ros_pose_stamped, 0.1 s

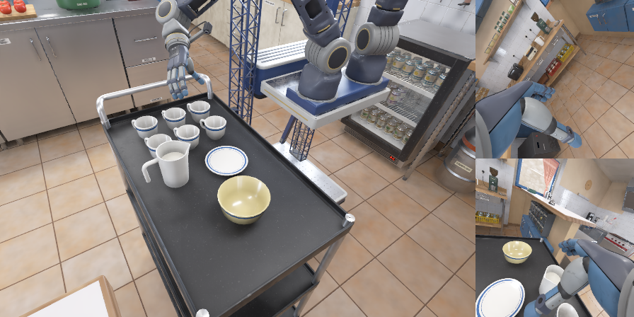R 201 -636 1085, 51 20 -84, 65 -73 22, 81, tips 13 -23 96, 18 102 97, 3 102 98, -11 103 94. L 638 -18 1219, 0 0 -100, -100 0 0, 81, tips 13 10 103, 18 -89 104, 3 -89 105, -11 -90 102. Camera 798 -906 1441, -60 42 -68, 55 84 4
right_pose: {position: {x: 0.2010, y: -0.6356, z: 1.0846}, orientation: {x: 0.885, y: 0.370, z: 0.283, w: 0.007}}
right_gripper: {position: 0.0806}
right_thumb: {thumb_x: 0.0126, thumb_y: -0.0227, thumb_z: 0.0960}
right_index: {index_x: 0.0177, index_y: 0.1016, index_z: 0.0965}
right_middle: {middle_x: 0.0035, middle_y: 0.1022, middle_z: 0.0977}
right_ring: {ring_x: -0.0106, ring_y: 0.1026, ring_z: 0.0942}
left_pose: {position: {x: 0.6383, y: -0.0177, z: 1.2193}, orientation: {x: 0.707, y: -0.707, z: -0.001, w: 0.001}}
left_gripper: {position: 0.0806}
left_thumb: {thumb_x: 0.0126, thumb_y: 0.0103, thumb_z: 0.1033}
left_index: {index_x: 0.0178, index_y: -0.0890, index_z: 0.1043}
left_middle: {middle_x: 0.0034, middle_y: -0.0895, middle_z: 0.1053}
left_ring: {ring_x: -0.0106, ring_y: -0.0901, ring_z: 0.1021}

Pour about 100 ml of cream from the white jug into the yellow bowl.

right_pose: {position: {x: 0.2003, y: -0.6540, z: 1.0686}, orientation: {x: 0.897, y: 0.297, z: 0.326, w: 0.008}}
right_thumb: {thumb_x: 0.0127, thumb_y: -0.0229, thumb_z: 0.0952}
right_index: {index_x: 0.0176, index_y: 0.1012, index_z: 0.0962}
right_middle: {middle_x: 0.0034, middle_y: 0.1027, middle_z: 0.0977}
right_ring: {ring_x: -0.0106, ring_y: 0.1024, ring_z: 0.0943}
left_pose: {position: {x: 0.6384, y: -0.0175, z: 1.2192}, orientation: {x: 0.707, y: -0.707, z: -0.001, w: 0.000}}
